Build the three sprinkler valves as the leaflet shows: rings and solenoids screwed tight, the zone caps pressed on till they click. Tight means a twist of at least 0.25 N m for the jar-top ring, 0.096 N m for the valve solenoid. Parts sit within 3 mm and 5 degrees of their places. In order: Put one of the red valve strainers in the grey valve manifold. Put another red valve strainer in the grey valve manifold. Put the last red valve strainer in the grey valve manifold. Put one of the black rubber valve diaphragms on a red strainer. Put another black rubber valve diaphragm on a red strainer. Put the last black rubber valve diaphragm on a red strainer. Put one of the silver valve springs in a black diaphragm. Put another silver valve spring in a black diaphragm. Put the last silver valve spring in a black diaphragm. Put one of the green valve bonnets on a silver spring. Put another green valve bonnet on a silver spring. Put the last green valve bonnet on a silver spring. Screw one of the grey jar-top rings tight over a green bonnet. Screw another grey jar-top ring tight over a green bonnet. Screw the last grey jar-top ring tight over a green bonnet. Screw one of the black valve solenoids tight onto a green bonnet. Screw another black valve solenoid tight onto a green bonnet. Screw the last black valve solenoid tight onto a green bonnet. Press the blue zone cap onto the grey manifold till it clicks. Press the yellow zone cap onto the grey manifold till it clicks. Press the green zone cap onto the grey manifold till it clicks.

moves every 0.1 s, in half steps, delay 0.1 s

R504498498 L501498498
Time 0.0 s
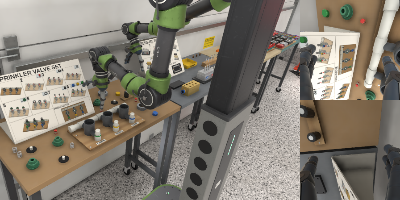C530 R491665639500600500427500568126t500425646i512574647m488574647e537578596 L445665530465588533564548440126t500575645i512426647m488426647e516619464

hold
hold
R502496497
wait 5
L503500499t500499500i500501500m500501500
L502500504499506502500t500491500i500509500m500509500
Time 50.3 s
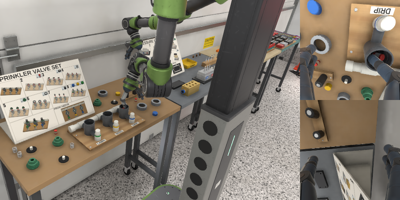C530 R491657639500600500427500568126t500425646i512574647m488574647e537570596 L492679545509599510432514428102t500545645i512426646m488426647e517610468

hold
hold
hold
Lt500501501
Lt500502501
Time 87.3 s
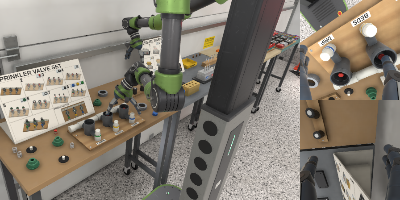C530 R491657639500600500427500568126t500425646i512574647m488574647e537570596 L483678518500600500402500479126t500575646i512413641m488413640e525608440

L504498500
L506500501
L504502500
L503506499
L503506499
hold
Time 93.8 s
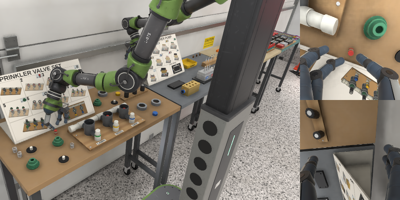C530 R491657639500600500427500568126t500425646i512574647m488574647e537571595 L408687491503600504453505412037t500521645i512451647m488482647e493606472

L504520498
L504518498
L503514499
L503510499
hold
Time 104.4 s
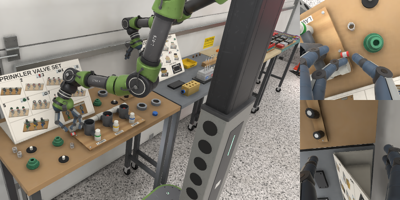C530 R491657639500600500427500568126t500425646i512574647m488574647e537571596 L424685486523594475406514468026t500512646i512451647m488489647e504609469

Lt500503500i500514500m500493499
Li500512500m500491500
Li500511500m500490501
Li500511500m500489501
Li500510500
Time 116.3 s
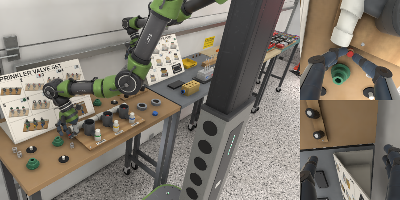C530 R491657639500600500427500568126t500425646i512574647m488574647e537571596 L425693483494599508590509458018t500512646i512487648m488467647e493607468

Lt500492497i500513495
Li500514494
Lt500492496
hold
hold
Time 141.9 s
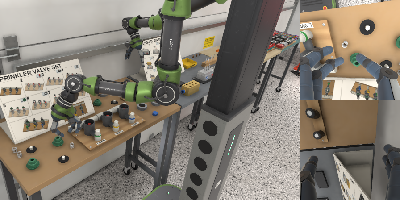C530 R491657639500600500427500568126t500425646i512574647m488574647e537570596 L428676463504599510421509439033t500520646i512460647m488481647e526610461

L508534431500474500500i500512500
L506536441497480501500i500512500
L504536456497486501500i500505500
L504536470t500496498i500501499m500503499
L504532481t500500499i500506500m500500499
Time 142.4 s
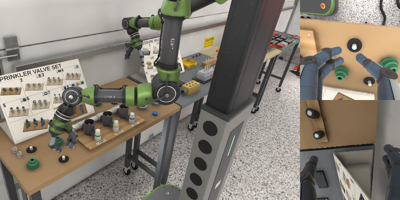C530 R491657639500600500427500568126t500425646i512574647m488574647e537570596 L429683451502599510431509428025t500520646i512475647m488481647e525610462

L502526489t500501500i500506500m500499500
L501516494
hold
hold
hold
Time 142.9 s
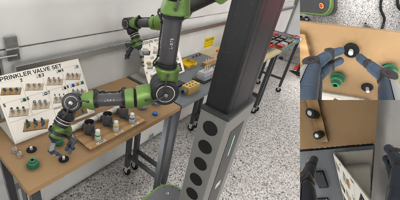C530 R491657639500600500427500568126t500425646i512574647m488574647e537570596 L429688449502600510432508427023t500520645i512481647m488481647e524610462

L503506499
L504512498
L504518498
L502522497
L501522498
L501518498
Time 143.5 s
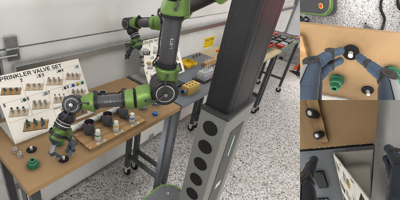C530 R491657639500600500427500568126t500425646i512574647m488574647e537570596 L430690449502600510432508427023t500520645i512481647m488481647e524610462

L501514498
L501510498
L503506499
hold
hold
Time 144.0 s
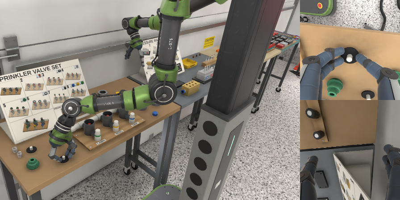C530 R491657639500600500427500568126t500425646i512574647m488574647e537570596 L429694448502600510432508427023t500520645i512481647m488481647e523610462

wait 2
Lt500490500i500490500m500507501
Li500488501
Lt500491500i500488501m500508500
Li500487501m500507499
Lt500497500i500488500m500507499
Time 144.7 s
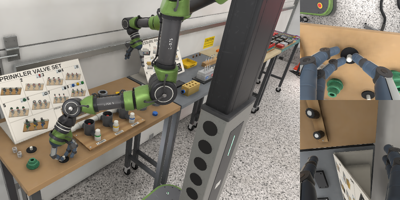C530 R491657639500600500427500568126t500425646i512574647m488574647e537570596 L430694448502600510432508427016t500511646i512470647m488486648e523610462

Lt500496499i500489499m500511497
Lt500494499i500491499m500511497
Lt500492498m500513495
Lt500491497m500514494
Lt500490496
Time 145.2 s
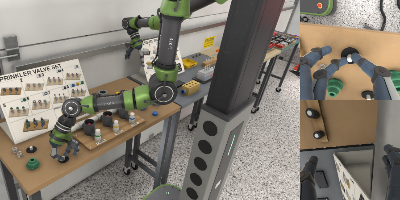C530 R491657639500600500427500568126t500425646i512574647m488574647e537570596 L429694448502600510432508427021t500510647i512455647m488489648e523610462

Lt500489494
hold
hold
hold
L501496498
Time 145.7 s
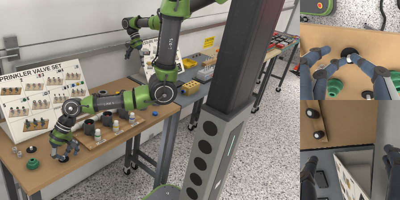C530 R491657639500600500427500568126t500425646i512574647m488574647e537570596 L430694448502600510432508427020t500509645i512454647m488489648e523610462

L501492498
L501488498
L503484499
L503484499
L503484499
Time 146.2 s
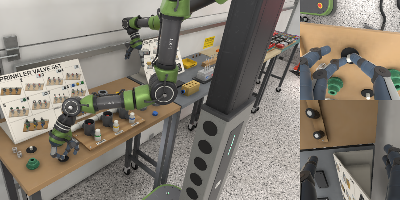C530 R491657639500600500427500568126t500425646i512574647m488574647e537570596 L429692448502600510432508427020t500509645i512454647m488488648e523610462

L502488501
hold
hold
hold
L503488502
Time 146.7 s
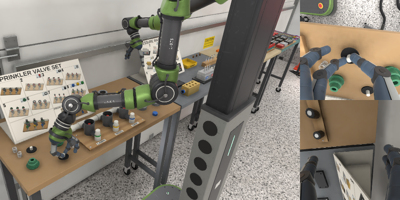C530 R491657639500600500427500568126t500425646i512574647m488574647e537570596 L429690449502600510432508427020t500508645i512454647m488488648e524610462

L503474506
L506458510
L507446516
L509436524
L513434533
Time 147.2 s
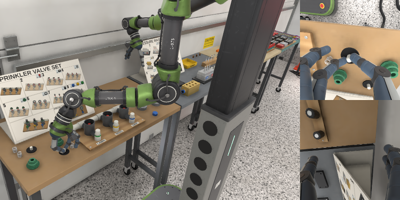C530 R491657639500600500427500568126t500425646i512574647m488574647e537570596 L430684451502600509432508427020t500508645i512454647m488488648e526610462

L519444548503500499500
L524456558505498499500
L526468568
L528474572505496499500
L529476574505496499500
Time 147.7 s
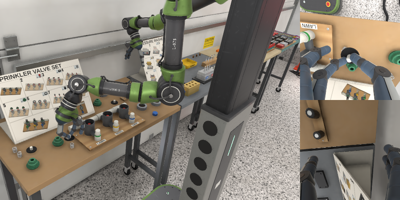C530 R491657639500600500427500568126t500425646i512574647m488574647e537570596 L434674462502599511433510427020t500508645i512454647m488488648e530610461

L529476574507496500500
L529476574507498500500
L532480574505498499500
L534488570
L535496568
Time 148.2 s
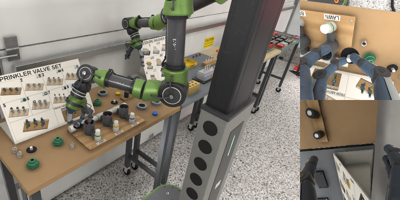C530 R491657639500600500427500568126t500425646i512574647m488574647e537570596 L440669477502599514434512426020t500508645i512454647m488488648e533609458

L535502564503500499500
L532506557
L528508548
L521510540
L517512531
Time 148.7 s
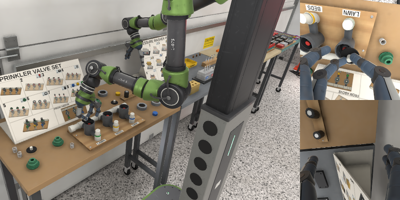C530 R491657639500600500427500568126t500425646i512574647m488574647e537570596 L446670489502599515434513426020t500508645i512454647m488488648e533609455

L511514520
L507510511
hold
hold
hold
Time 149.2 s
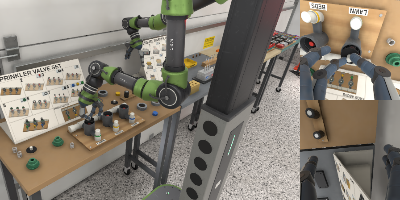C530 R491657639500600500427500568126t500425646i512574647m488574647e537570596 L447672493502599516434513426020t500508645i512454647m488488648e533609454

L500504500
L501508498
L501512498
L501514498
L501514498
L501512498
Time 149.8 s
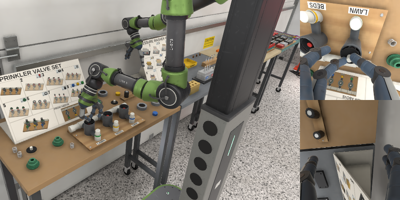C530 R491657639500600500427500568126t500425646i512574647m488574647e537570596 L447675493503599516435513426020t500508645i512454647m488488648e532609454

L501508498
L501508498
L501508498t500501501m500507497
L501506498t500502502m500509496
L501504498t500502502m500511495
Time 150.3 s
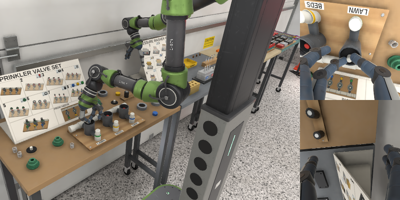C530 R491657639500600500427500568126t500425646i512574647m488574647e537570596 L447677493502599516434513426022t500510646i512454647m488489648e532609454

L501504498t500499500m500513494
Lt500496499m500514494
Lt500494497
hold
hold
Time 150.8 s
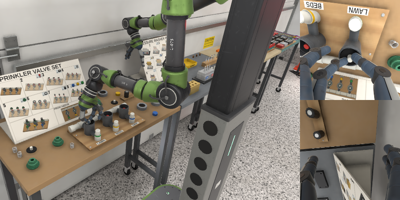C530 R491657639500600500427500568126t500425646i512574647m488574647e537570596 L447677493502599516434513426022t500511646i512454647m488490647e532609454

hold
Lt500504500m500494500
Lt500507500m500493500
Lt500509500m500494499
Lt500511501m500495500
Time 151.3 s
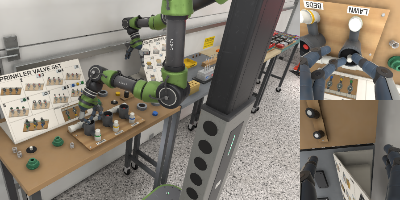C530 R491657639500600500427500568126t500425646i512574647m488574647e537570596 L447677493502599516434514426026t500513645i512454647m488484647e532609454

Lt500512502m500499500
Lt500512504m500501501
Lt500510505
Lt500506504m500502500
Lt500505504
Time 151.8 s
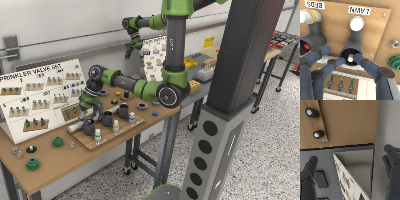C530 R491657639500600500427500568126t500425646i512574647m488574647e537570596 L448677493502599516434514426029t500515646i512454647m488484647e532609454

hold
Lt500505503
Lt500506502
Lt500508501
Lt500509499
L502502497t500507498
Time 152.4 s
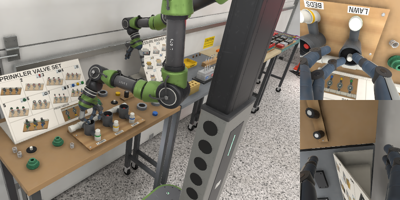C530 R491657639500600500427500568126t500425646i512574647m488574647e537570596 L447677493502599516434513426027t500513647i512454647m488485647e532609454

L500496496t500508498
L500488493t500508500
L500478493t500508503
L500476496t500501504
L501472498t500500503
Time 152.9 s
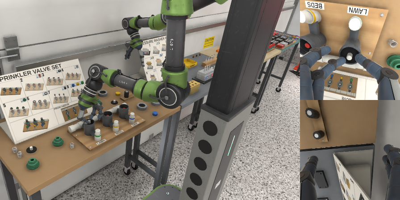C530 R491657639500600500427500568126t500425646i512574647m488574647e537570596 L447675493502599516434513426034t500520645i512454647m488485647e532609454

L500474500
Lm500499500
hold
L503496499
hold
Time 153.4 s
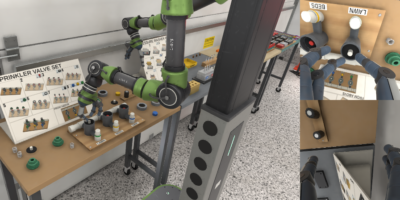C530 R491657639500600500427500568126t500425646i512574647m488574647e537570596 L447672493502599516435513426033t500519647i512454647m488484647e532609454

hold
L491498492t500501498i500504499m500497499
L476496486497500501500i500512499
L459494474i500512500
L446492466495500501500i500512500
L433492457493500500500i500512500
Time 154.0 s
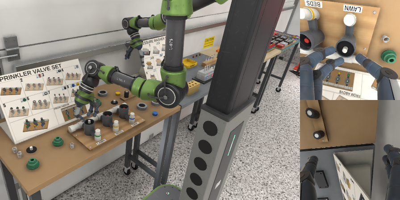C530 R491657639500600500427500568126t500425646i512574647m488574647e537570596 L443671490502599515434513426030t500520645i512465646m488481646e531609456

L421492452493500500500i500512500
L417496448i500511500
L415504447495500501500t500496499i500501500m500504500
L418512446t500501500i500502500m500500501
L417516448i500503500m500499500
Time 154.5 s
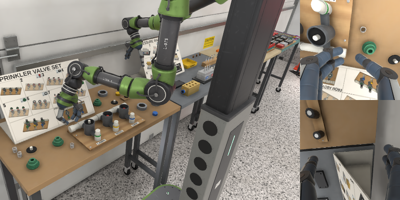C530 R491657639500600500427500568126t500425646i512574647m488574647e537570596 L425671479502599511434510425022t500518645i512477646m488482647e518610462

L417520448t500502501
L418522446m500499500
L418524446
L418524446
L420522447
